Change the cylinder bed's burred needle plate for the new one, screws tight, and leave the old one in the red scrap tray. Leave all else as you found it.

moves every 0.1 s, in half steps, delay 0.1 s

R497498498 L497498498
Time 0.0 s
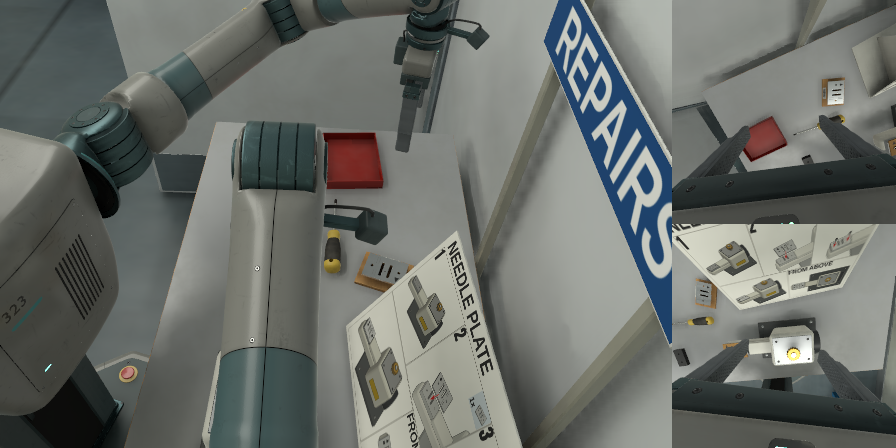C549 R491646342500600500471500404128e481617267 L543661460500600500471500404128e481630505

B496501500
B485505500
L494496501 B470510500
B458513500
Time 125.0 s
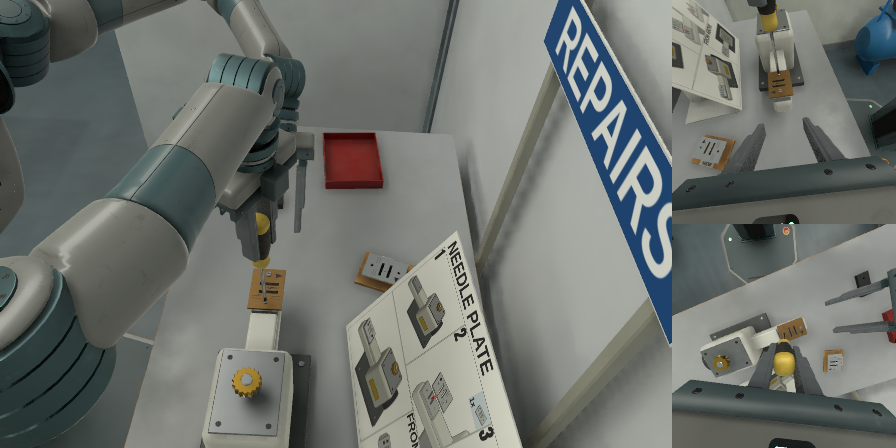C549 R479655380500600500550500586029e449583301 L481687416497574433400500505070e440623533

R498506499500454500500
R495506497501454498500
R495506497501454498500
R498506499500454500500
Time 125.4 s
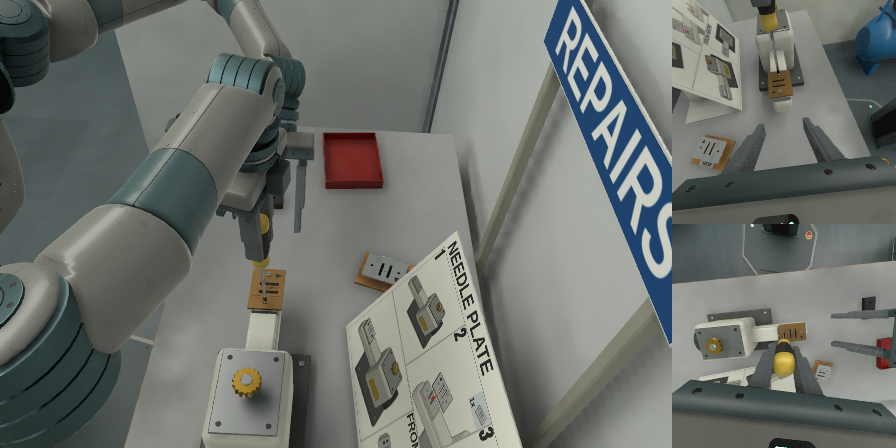C549 R479655380500600500525500597029e449585300 L481688416497574433400500505070e440623533

R497506498500454500500
R498506499500454500500
R498506499500454500500
R498506499500454500500
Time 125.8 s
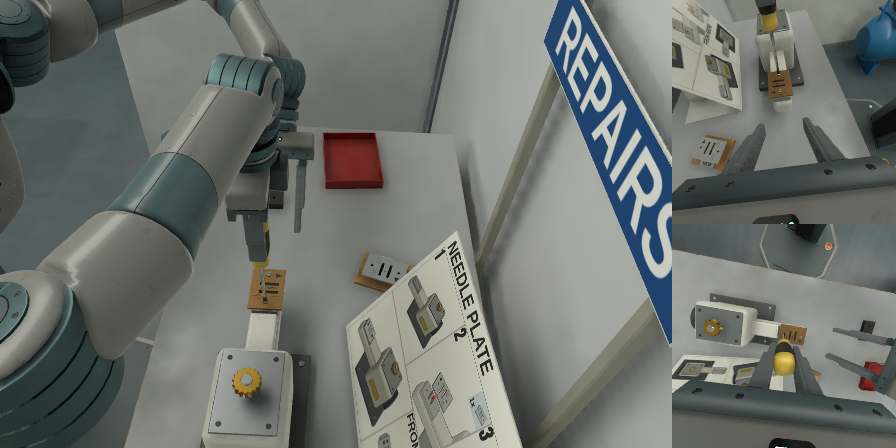C549 R479655380500600500499500600029e449587300 L481687416497574433400500505070e440623533

R498506499500454500500
R498506499500454500500
R498506499500454500500
R495506497501454498500
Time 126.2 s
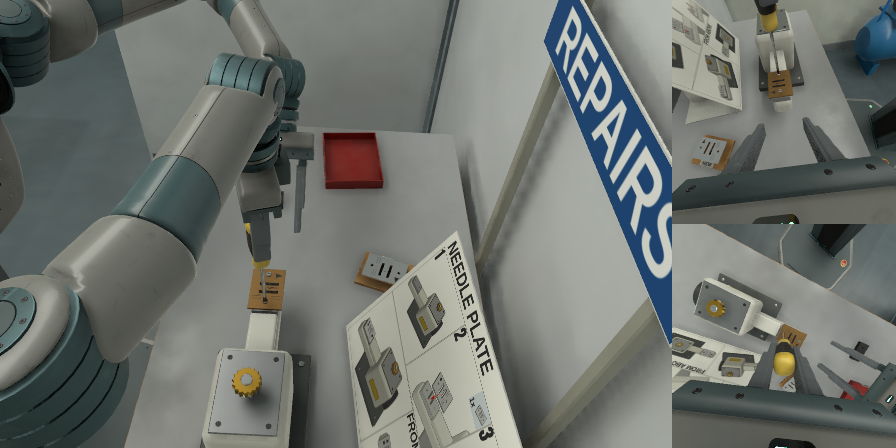C549 R479655380500600500472500596029e450588300 L481687416497574433400500505070e440623533

R495506497501454498500
R498506499500454500500
R498506499500454500500
R498506499500454500500
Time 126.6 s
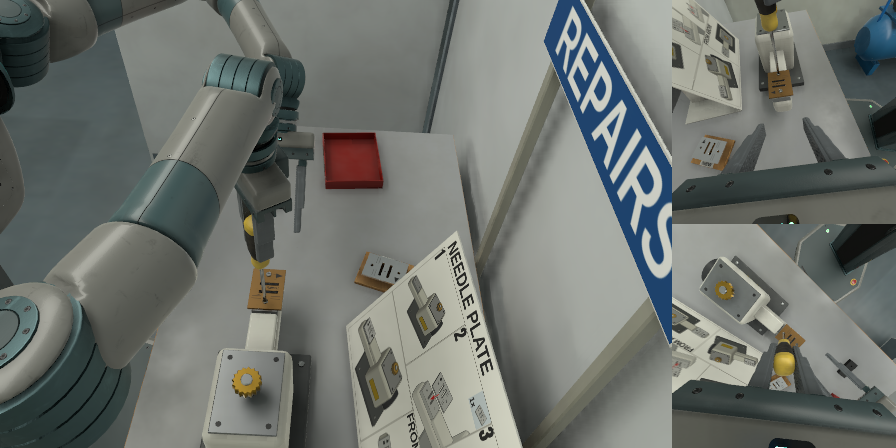C549 R479655380500600500447500585029e450590300 L481687416497574433400500505070e440623533

R498506499500454500500
R498506499500454500500
R498506499500456500500
R498506499500456500500
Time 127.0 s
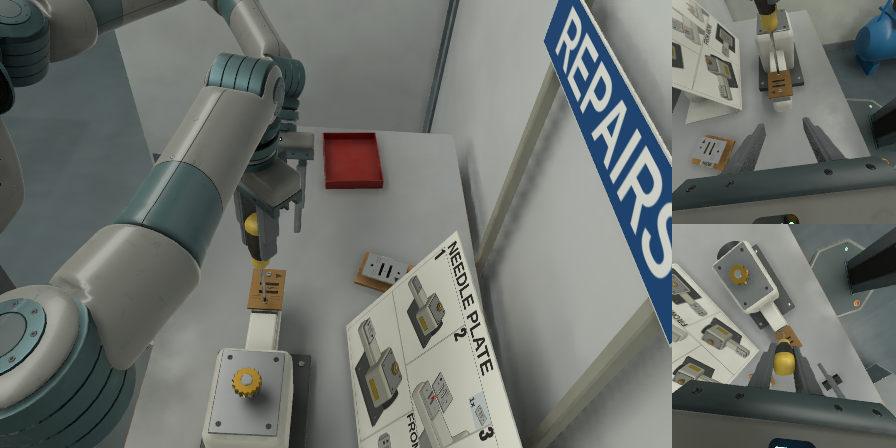C549 R479655380500600500426500568029e450591300 L481687416497574433400500505070e440623533

R497506498500454500500
R495506497501454498500
R495506497501454498500
R497506498500454500500
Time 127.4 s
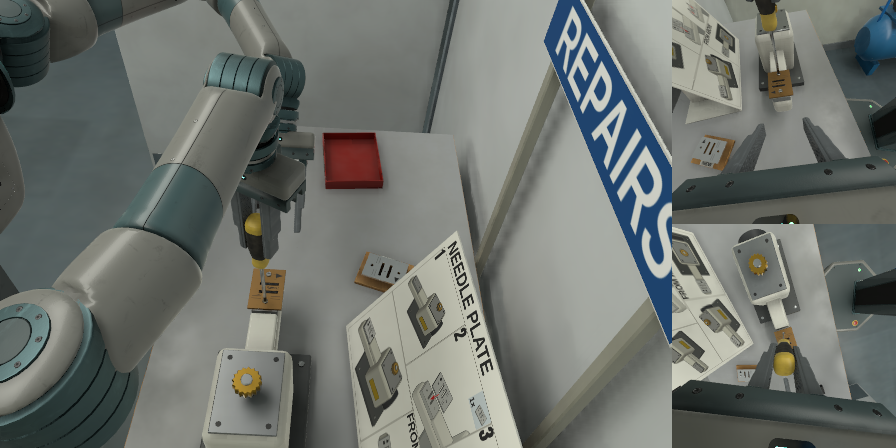C549 R479655380500600500411500546029e451592300 L481687416497574433400500505070e440623533

R497506498500454500500
R500506500499454502500
R497506498500454500500
R497506498500454500500
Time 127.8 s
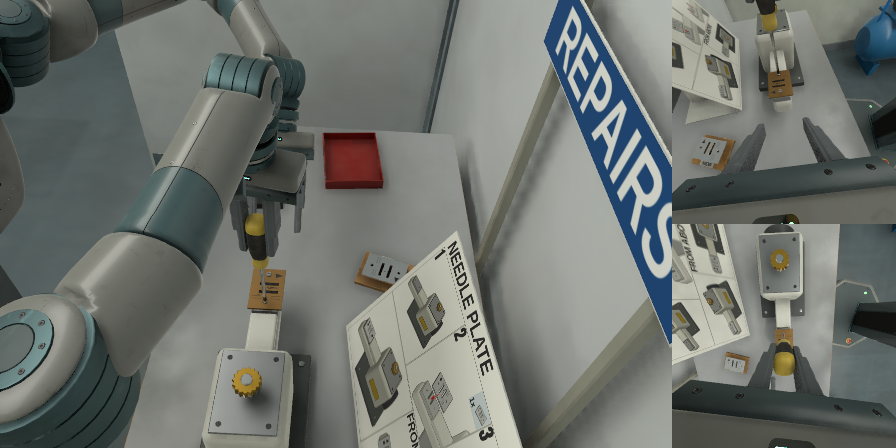C549 R479655380500600500402500521029e451593300 L481687416497574433400500505070e440623533

R497506498500454500500
R497506498500454500500
R497506498500454500500
R497506498500454500500
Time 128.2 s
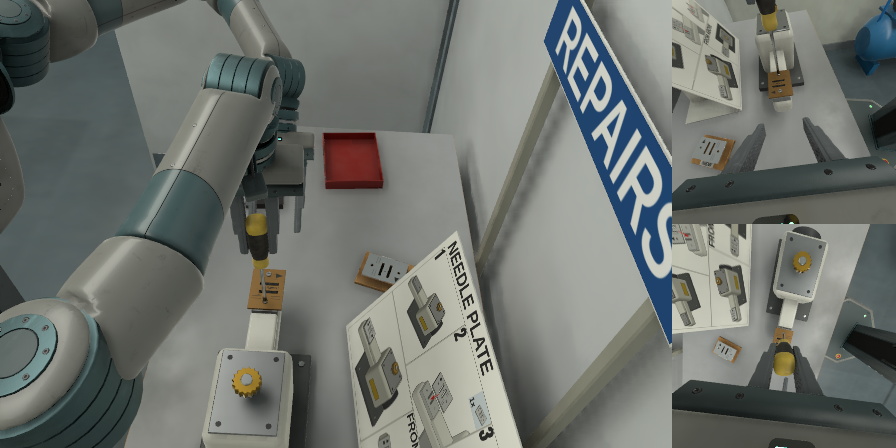C549 R479655380501600500400501494029e451595300 L481687416497574433400500505070e440623533

R497508498500454500500
R497506498500454500500
R500506500499454502500
R500506500499454502500
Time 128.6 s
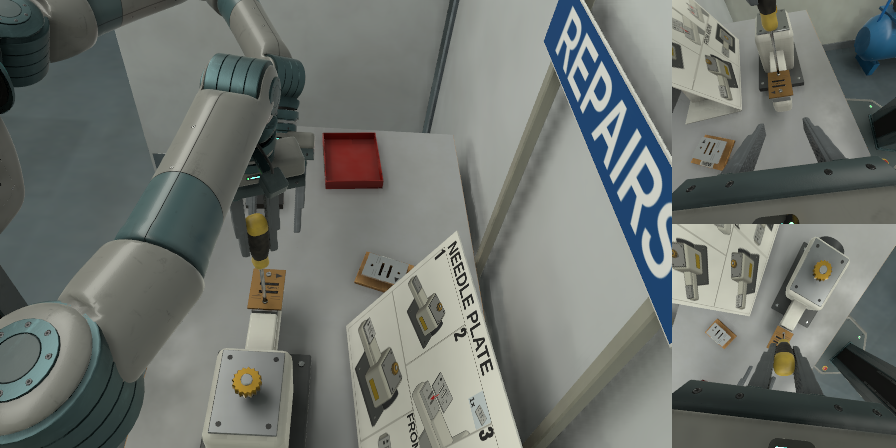C549 R479655380501600500406501467029e451596300 L481687416497574433400500505070e440623533

R497506498500456500500
R497500498500466500500
R498496496502482501500
R498494496502498501500
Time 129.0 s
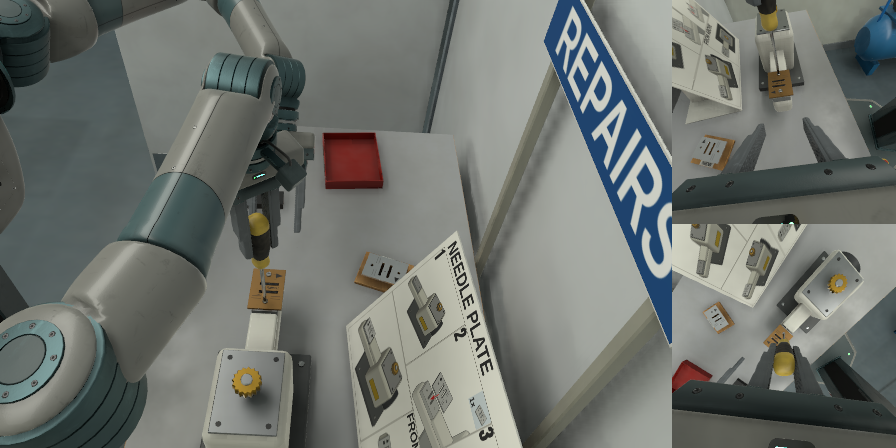C549 R479655380501600500416500446029e451596300 L481688416497574433400500505070e440623533

R497494498500508500500
hold
R497496498500506500500
hold
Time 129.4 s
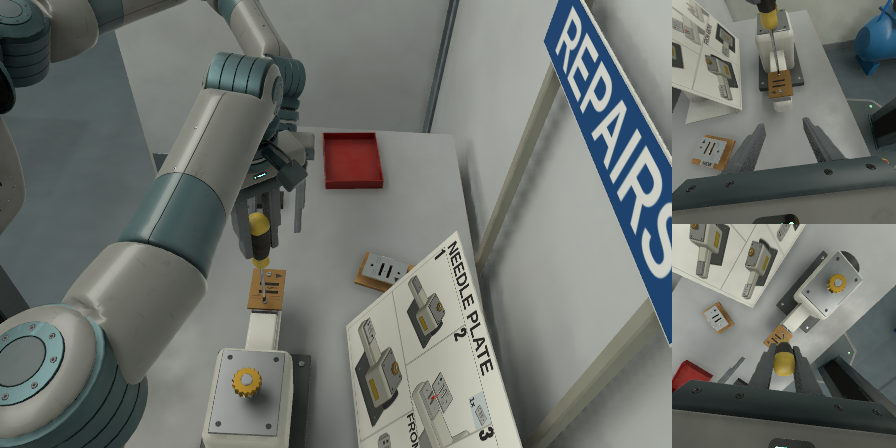C549 R479654380500600500414500448029e451596300 L481687416497574433400500505070e440623533

hold
hold
hold
R498494499e506528506 L496498499503500499500
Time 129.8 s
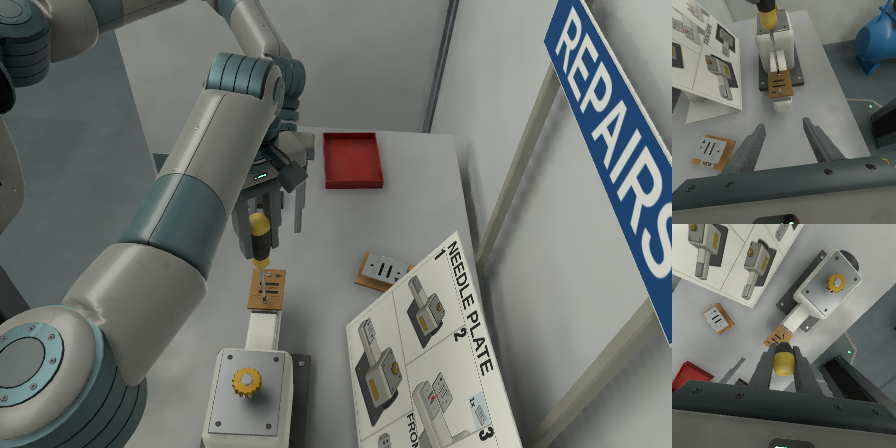C549 R480654380500600500414500449029e451596300 L481687416497574433400500505070e440623533

R497486498e504520505 L497496501503500499497
R495476497e503506507 L497496501506500499500
R491464496498498499500e497482501 L497494501510500499500
R477460494498494499500e493464496 L496492499514500500497
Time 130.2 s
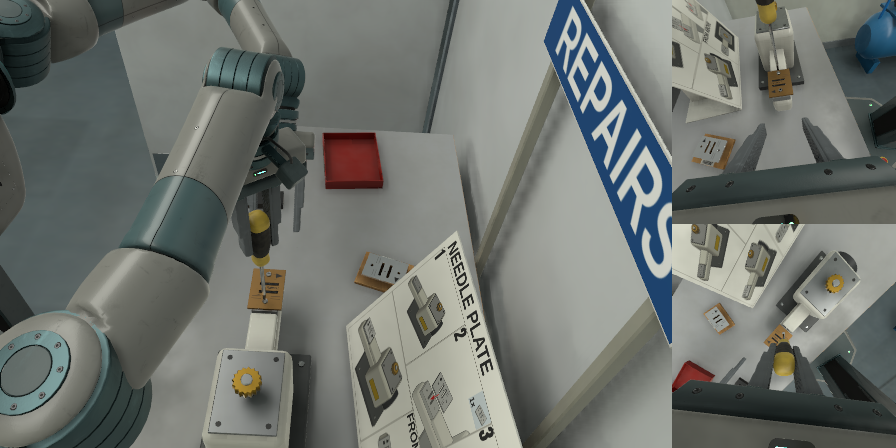C549 R479652380500600500414500449029e452599300 L481687416497576435400500505067e440623533

R463464487500488500500e486450481 L496492502518500498493
R441474477500484500500 L498490503521500497500
R425484469500478500500 L498488503523500498496
R411490464500476500500 L499486502524500499500
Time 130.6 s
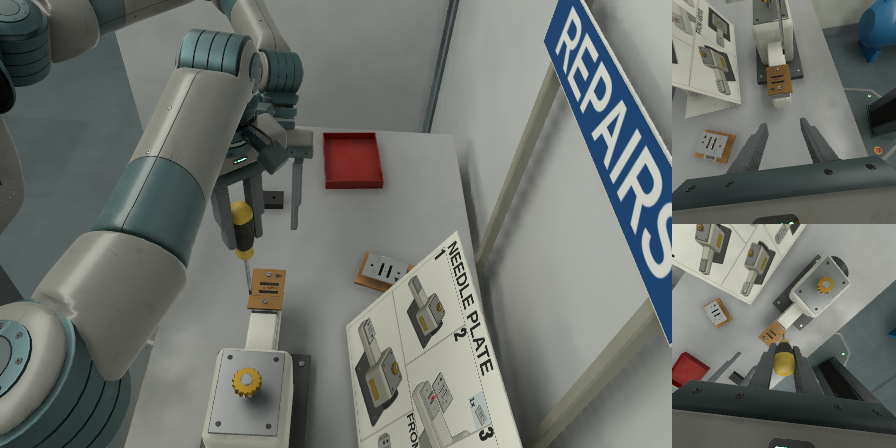C549 R473647377501600500418501443029e450591297 L481686417498582443400501505055e444622531

R407494467499474502500 L499486504524500499496
R407494467499474502500 L499488504526500498500
R412492463499474502500 L499488502526500498496
R424492452499480502500 L500490493526500498500
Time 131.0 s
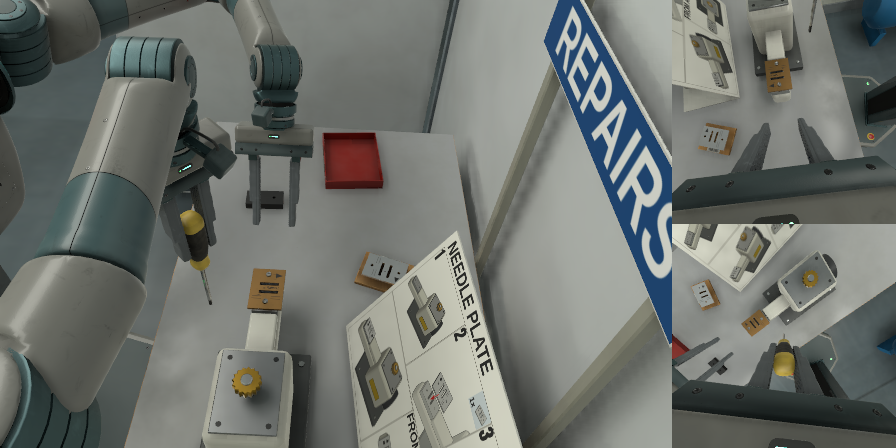C549 R458646372501600500427501431029e447590289 L481684418498590456400500505047e449621527

R437494436501486503500 L498494482524500499495
R450500423501492503500 L497500464526500501500
R457506416 L496504452526500501494
R460508413e453510418 L496506445526500498500
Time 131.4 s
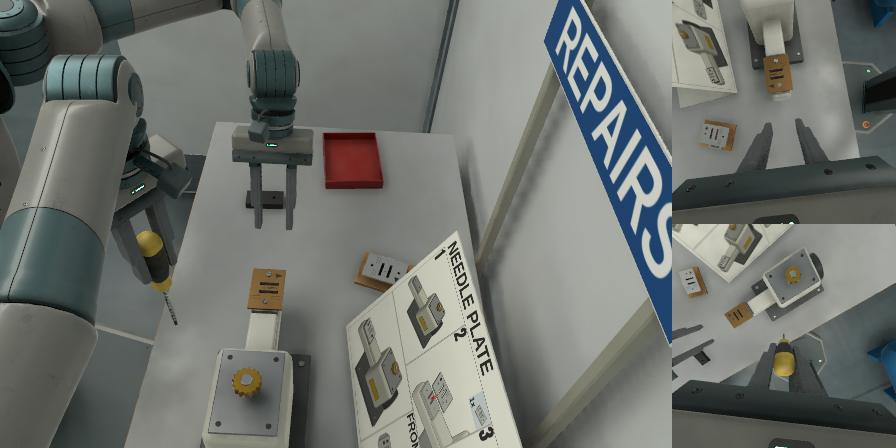C549 R447645361501600500433501425029e442591279 L481684414498595469400500505036e459620519

R461508411 L494508443526500498495
R461506411 L494508443526500498500
R461504411 L494506443524500499496
R463504415 L494504443523500498500e562488392
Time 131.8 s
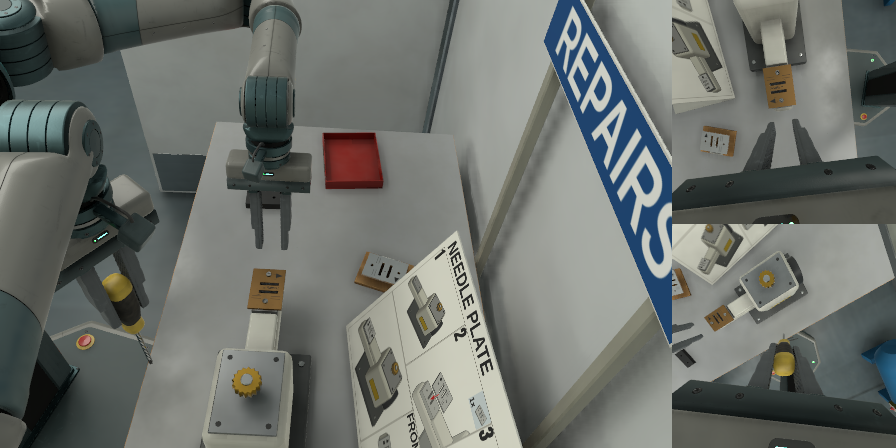C549 R441647346501600500434501425029e433593265 L481685405499599484400500505028e472621502

R466504422 L495504446521500497497e553488399
R472502433 L494502455518500498500
R478500447 L494502465516500498500
R484500463 L494502477510500499500
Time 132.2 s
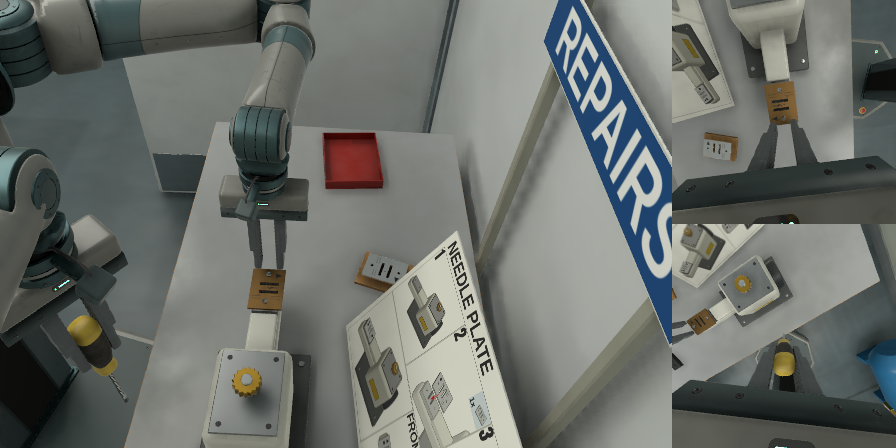C549 R436648333500600500434501425029e423595252 L480686396500600496400500505025e482619485

R489498476 L496504485507500500500
hold
hold
R498498499
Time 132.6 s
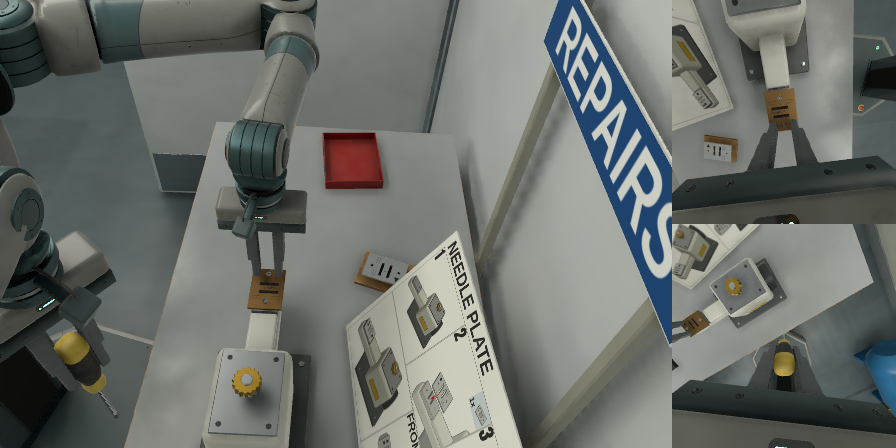C549 R434648329500600500433500425029e418597248 L480687393500600501400500505025e484619478

hold
hold
R497498501
hold
R498498503
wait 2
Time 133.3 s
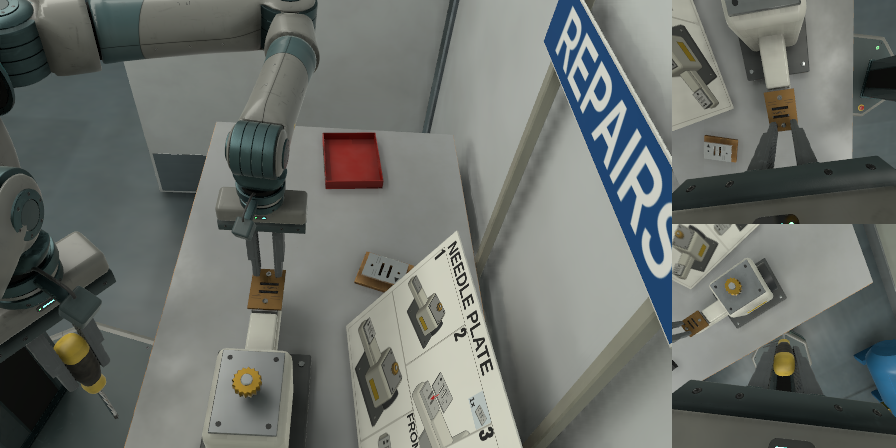C549 R434648329500600500433500425029e418597248 L480687393500600500400500505025e484619478

hold
L497500501500500500495
L499502502
L498506503
L499508502
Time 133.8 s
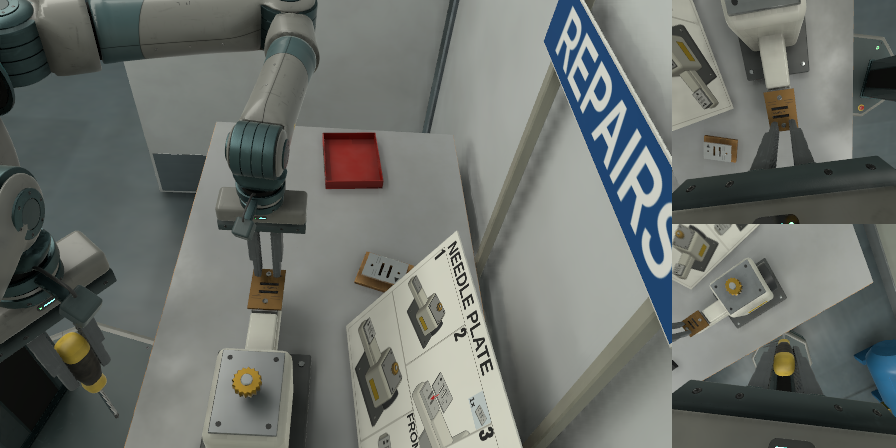C549 R434648329500600500433500425029e418597248 L480687393500600500400500505020e484619478

L499508502
L499506502
L499506502
hold
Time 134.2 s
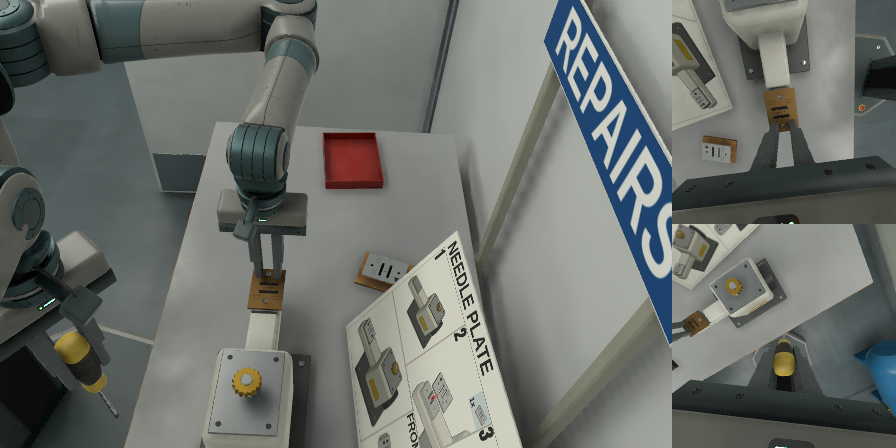C549 R434648329500600500433500425029e418597248 L480689393500600501400500505020e484620478

L499502502
hold
L497502501
hold
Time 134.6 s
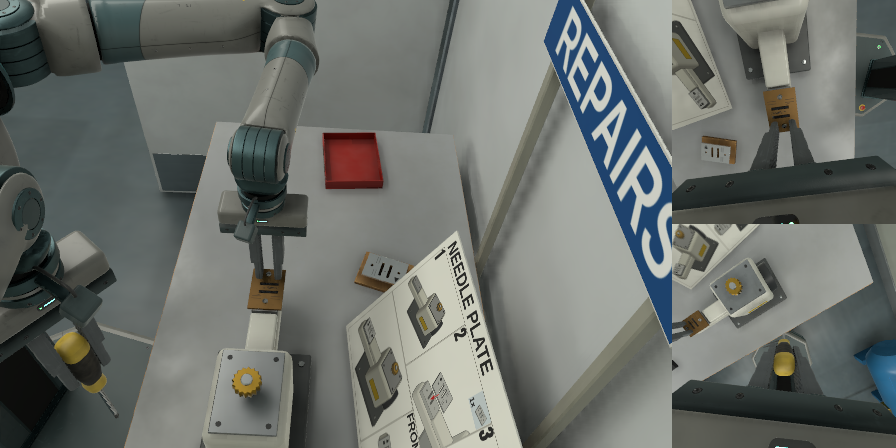C549 R434648329500600500433500425029e418597248 L480690394500600500400500505020e484620478

L498502499
hold
hold
L499502502
hold
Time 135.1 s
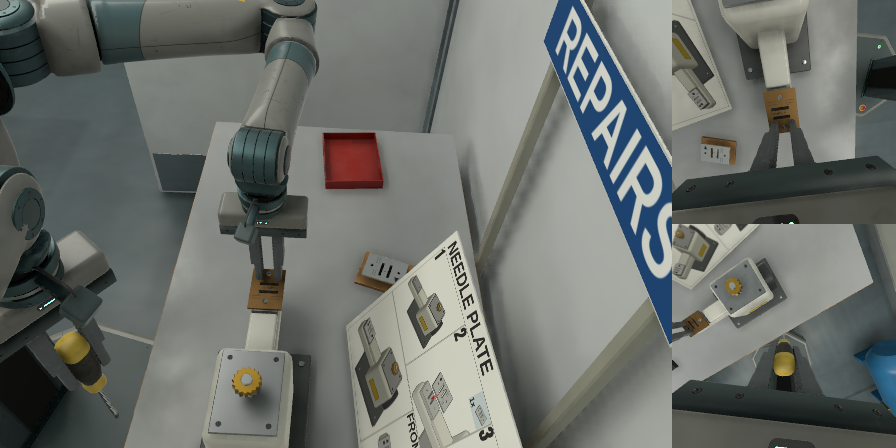C549 R434648329500600500433500425029e418597248 L480690394500600500400500505020e484621478

hold
L497498501
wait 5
L499498502500500500493
hold
hold
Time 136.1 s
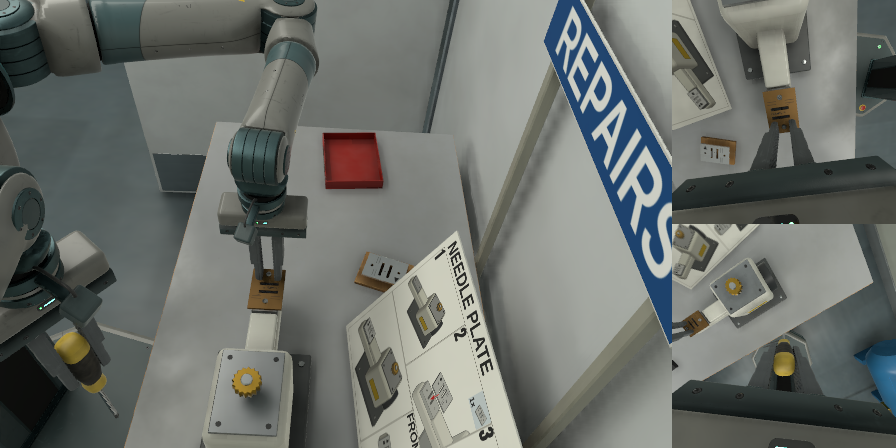C549 R434648329500600500433500425029e418597248 L480690394500600501400500505019e484621478

L497498501500500500495
hold
L498498499498500499497
hold
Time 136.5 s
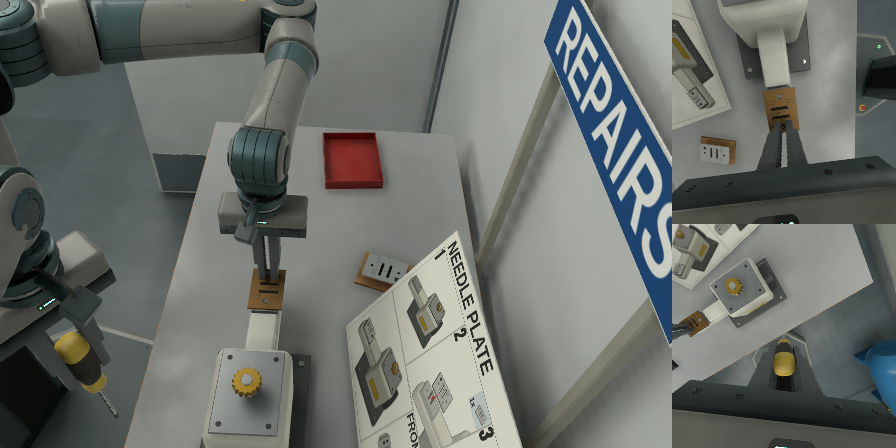C549 R434648329500600500433500425029e418597248 L480690394500600501400500505008e484621478

hold
hold
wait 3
L500498500500492500500
L500498500500476500500
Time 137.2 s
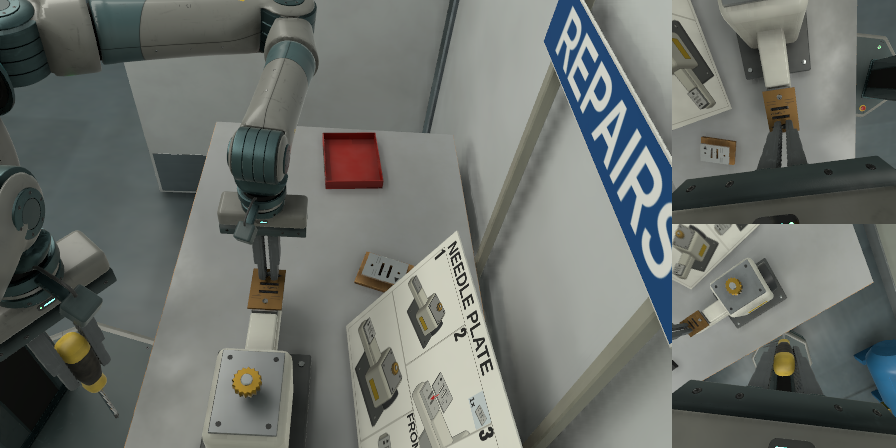C549 R434648329500600500433500425029e418597248 L480690394500600500400500505008e484621479

L500498500500462500500
L497498501501452498500
L497498501501448498500
L497498501500448500500
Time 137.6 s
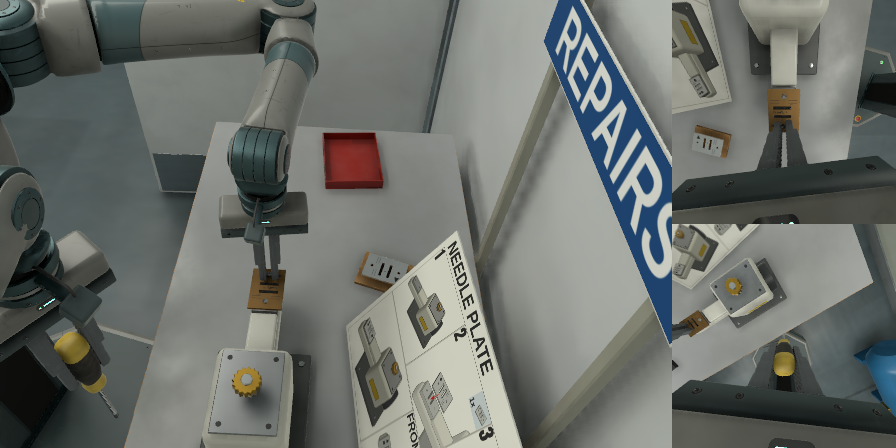C549 R434648329500600500433500425029e418597248 L480690394500600500401500487008e484621479

L497498501500448500500
L499498502500448500500
L499498502500448500500
L499498502500448500500
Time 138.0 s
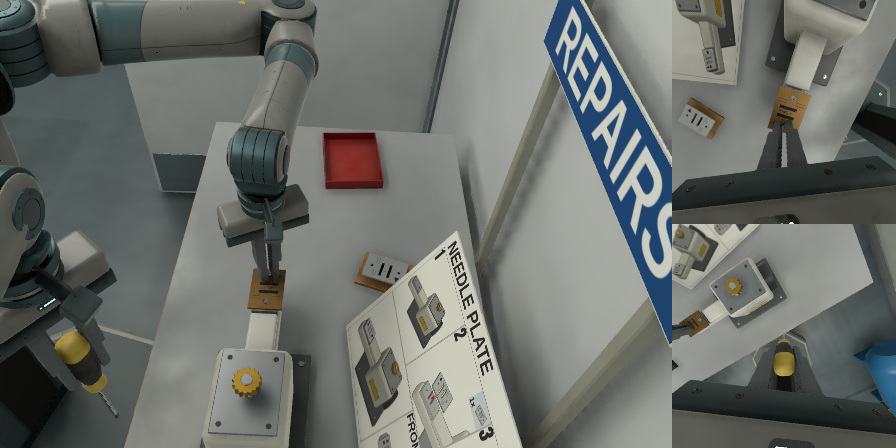C549 R434648329500600500433500425029e418597248 L480690394500600500410500457008e484622478

L499498502500448500500
L500498500500448500500
L500498500501450498500
L500498500499450497500
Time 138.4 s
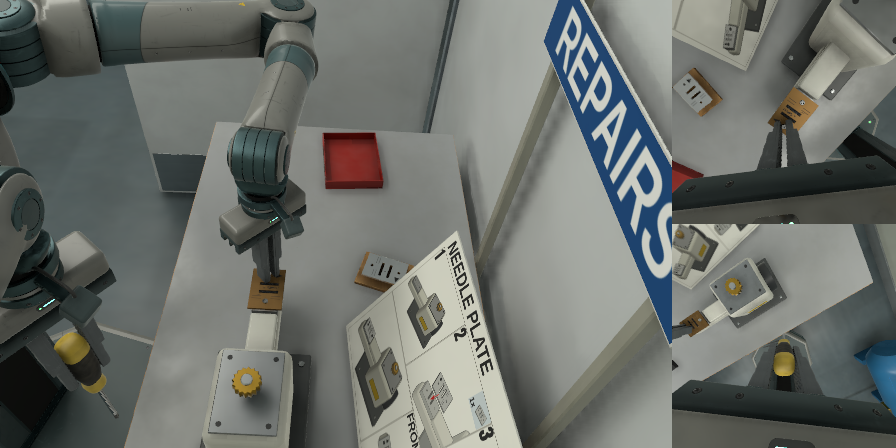C549 R434648329500600500433500425029e418597248 L480690394499600500425500434008e484623479

L500498500499462497500
hold
hold
hold
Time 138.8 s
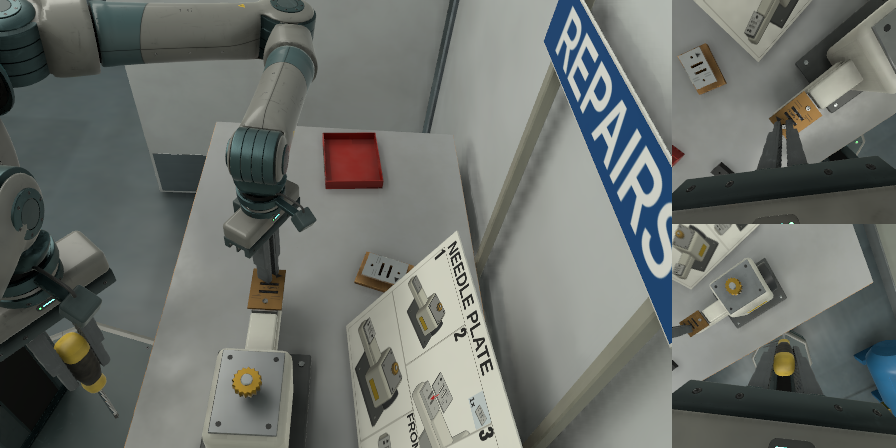C549 R434648329500600500433500425029e418597248 L480690394500600500446500416008e484624478

hold
L499498502500486500500
L497498501500448500500
L497498501500410500500
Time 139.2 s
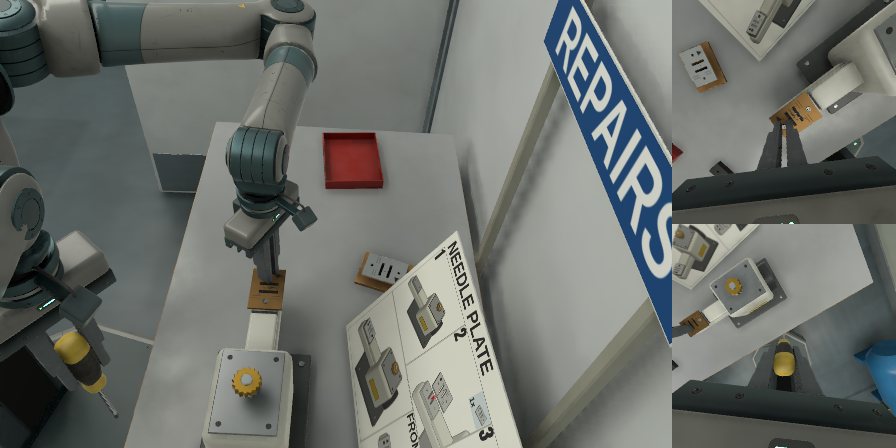C549 R434648329500600500433500425029e418597248 L480690394500600500448500414008e484624478

L498498499500388500500
L498498499500380500500
L498498499500378500500
L498498499500376500500
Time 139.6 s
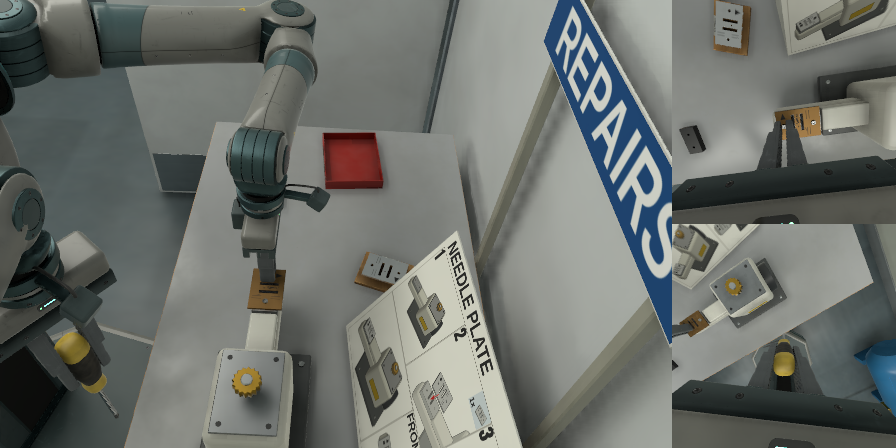C549 R434648329500600500433500425029e418597248 L480690394500600500504500400008e483626478

L498498499498376499500
L498498499499378497500
L500498500501410498500
L497498501500450500500
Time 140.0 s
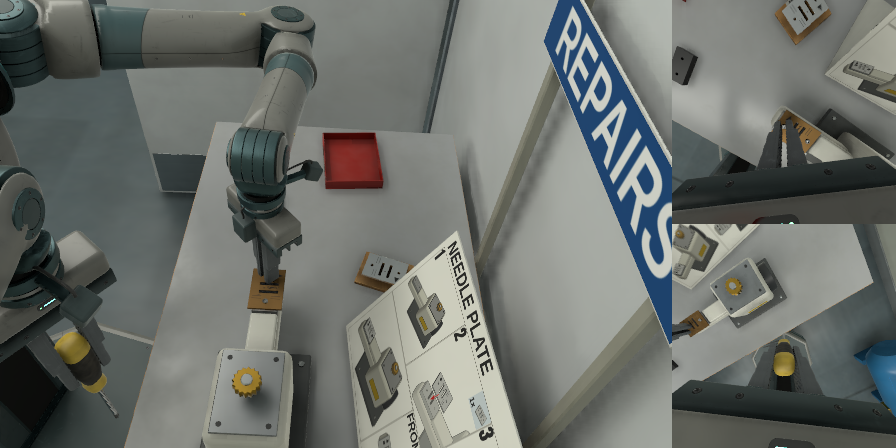C549 R434648329500600500433500425029e418597248 L480690394500600500564500423008e483629478

hold
hold
hold
hold
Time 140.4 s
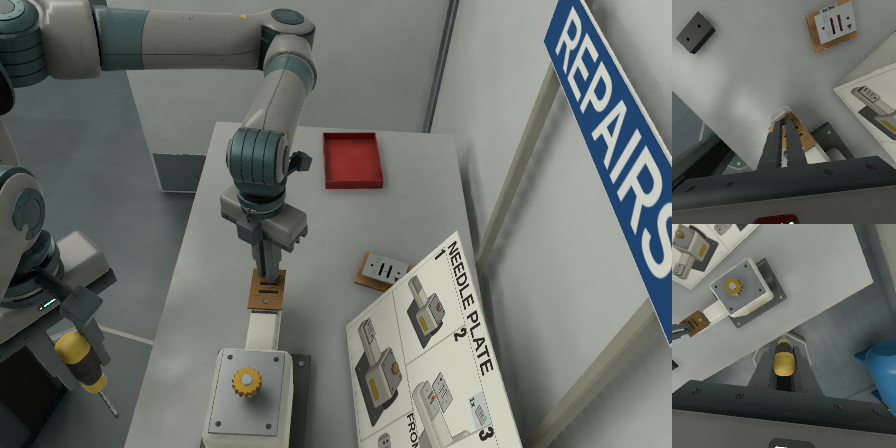C549 R435648329500600500433500425029e418597248 L480690394500600500584500446008e483630478

L497494501
hold
hold
L497498501500500500507
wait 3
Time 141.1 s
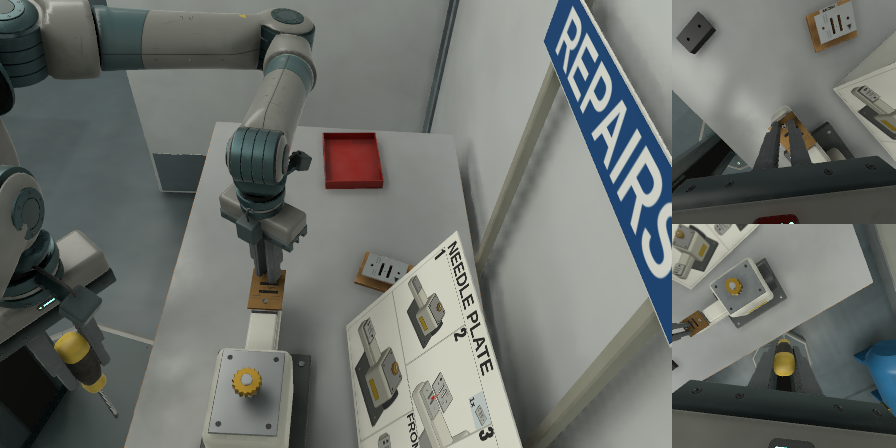C549 R434648329500600500433500425029e418597248 L480690394500600500584500446015e483630478

hold
hold
L497498501500506500500
L497498501500542500500
L499498502500582500500
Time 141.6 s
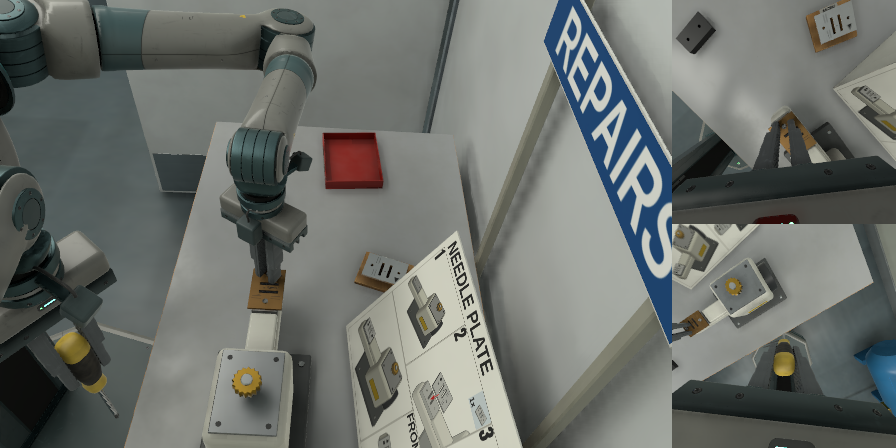C549 R434648329500600500433500425029e418597248 L480690394500600500584500446015e483630478

L500498500500610500500
L500498500500620500500
L500498500500624500500
L500498500500626500500
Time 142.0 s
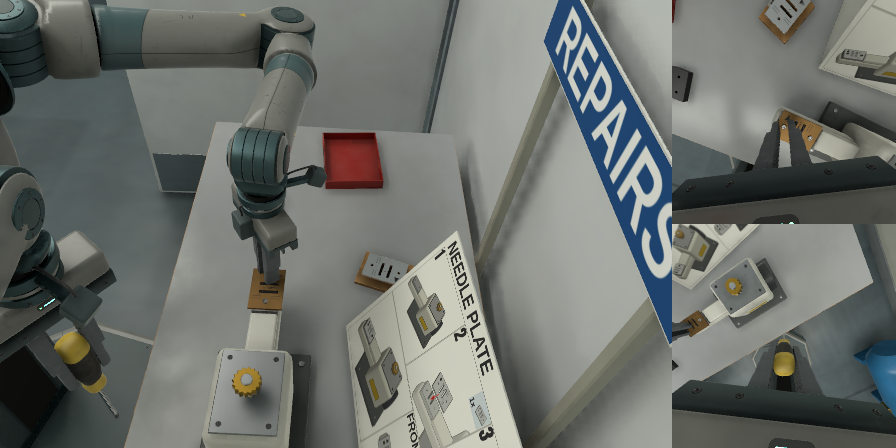C549 R434648329500600500433500425029e418597248 L480690394500600500550500414015e483629478

L499498502500626500500
L497498501500626500500
L497498501500624500500
L497498501500624500500
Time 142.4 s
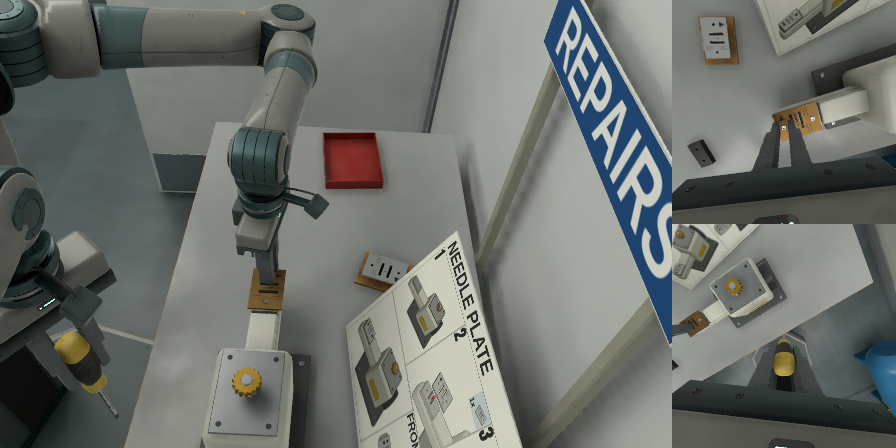C549 R434648329500600500433500425029e418597248 L480690394500600500469500405015e483628478

L497498501500624500500
L499498502500626500500
L499498502500626500500
L499498502500626500500
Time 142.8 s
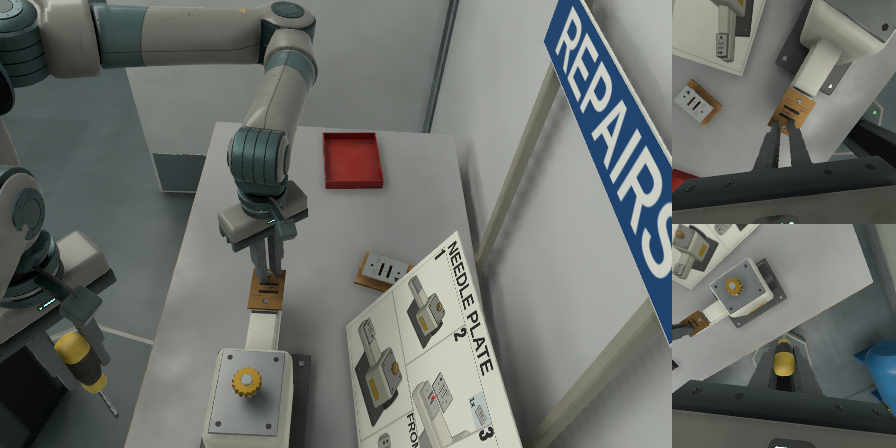C549 R434648329500600500433500425029e418597248 L480690394500600500413500451015e483627478

L497498501501626498500
L498498499501624498500
L498498499500612500500
L497498501500576500500
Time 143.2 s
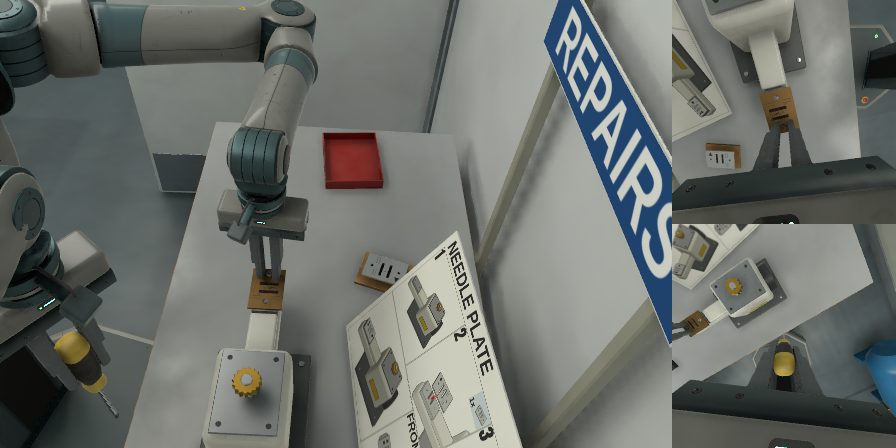C549 R434648329500600500433500425029e418597248 L480690394500600501403500524015e484626478

hold
hold
hold
hold
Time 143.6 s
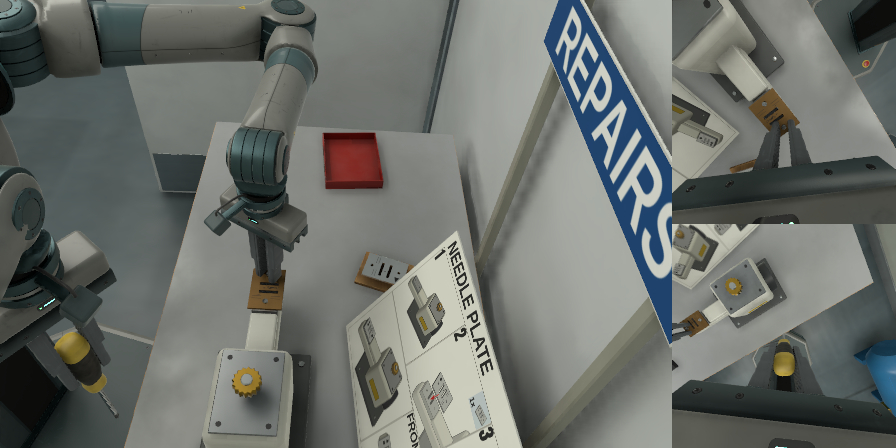C549 R434648329500600500433500425029e418597248 L480690394500600501416500554015e484625478

L498498499500500500494
hold
L498498499500500500496
L497498501500500500497
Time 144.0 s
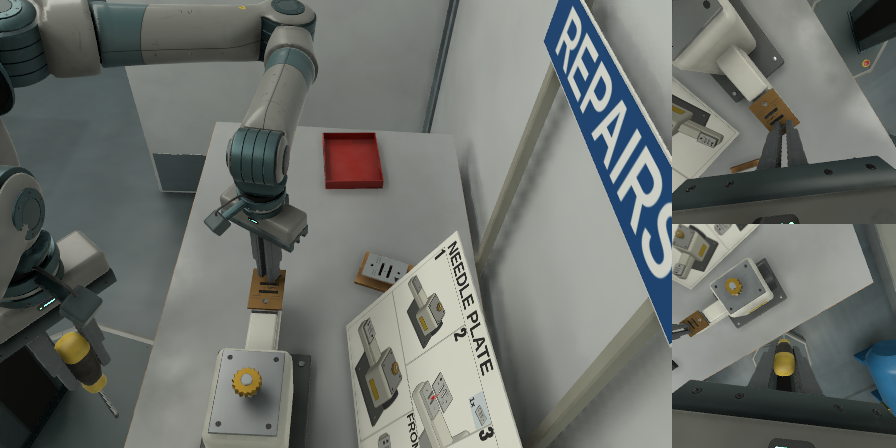C549 R434648329500600500433500425029e418597248 L480690394500600501416500554009e484625478

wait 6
L497498501500488500500
L497498501500450500500
L497498501500412500500
L497498501498388499500
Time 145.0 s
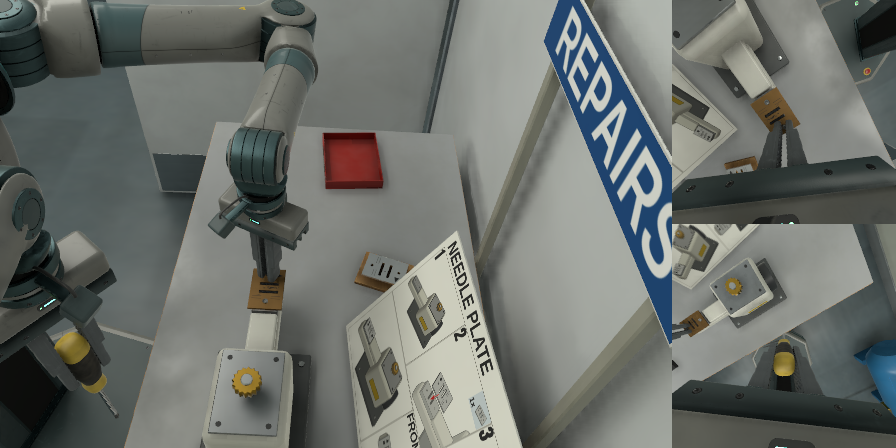C549 R434648329500600500433500425029e418597248 L480690394500600501408500540008e484625478

L497498501498380499500
L499498502500378500500
L499498502500376500500
L499498502500376500500
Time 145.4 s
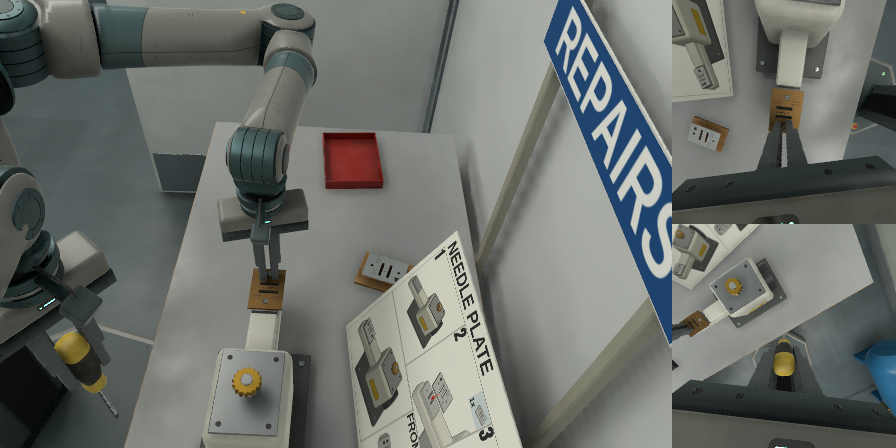C549 R434648329500600500433500425029e418597248 L480690394500600500404500471008e483628478

L498498499500376500500
L498498499500376500500
L498498499500376500500
L497498501500376500500
